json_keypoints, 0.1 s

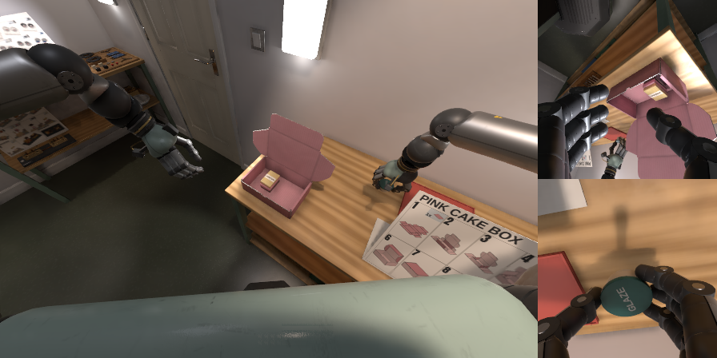R 482 -480 933, 15 -14 -98, 70 71 0, 45, tips 0 -33 145, 23 17 146, 0 30 147, -23 22 147. L 496 195 1091, -7 -50 -86, 100 1 -9, 39, tips 0 30 145, 23 -28 147, 0 -28 146, -23 -28 146. Base. Head -4 54. Camera 128 -6 1503, 58 -4 -81, -7 -100 0
{"right": {"points": [463.6, -462.2, 1050.6, 459.3, -502.8, 933.2, 504.8, -456.4, 933.5], "thumb": [0.0, -32.9, 144.9], "index": [23.0, 17.0, 146.4], "middle": [0.0, 29.8, 146.6], "ring": [-23.0, 22.4, 146.5]}, "left": {"points": [504.2, 254.6, 1194.4, 525.2, 195.0, 1088.1, 466.0, 194.6, 1093.3], "thumb": [0.0, 29.6, 144.7], "index": [23.0, -27.7, 146.7], "middle": [0.0, -27.6, 146.2], "ring": [-23.0, -27.8, 146.5]}, "base": [0.0, 0.0, 0.000], "head": [-0.068, 0.941]}

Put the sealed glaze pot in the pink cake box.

{"right": {"points": [450.0, -410.9, 1054.8, 451.2, -445.8, 937.3, 485.8, -409.5, 937.5], "thumb": [0.0, -22.6, 143.1], "index": [23.0, 11.5, 144.6], "middle": [0.0, 23.5, 145.5], "ring": [-23.0, 16.1, 145.4]}, "left": {"points": [504.1, 254.5, 1194.3, 525.3, 194.8, 1088.2, 465.9, 194.4, 1093.3], "thumb": [0.0, 29.7, 144.6], "index": [23.0, -27.8, 146.6], "middle": [0.0, -27.7, 146.2], "ring": [-23.0, -27.9, 146.4]}}
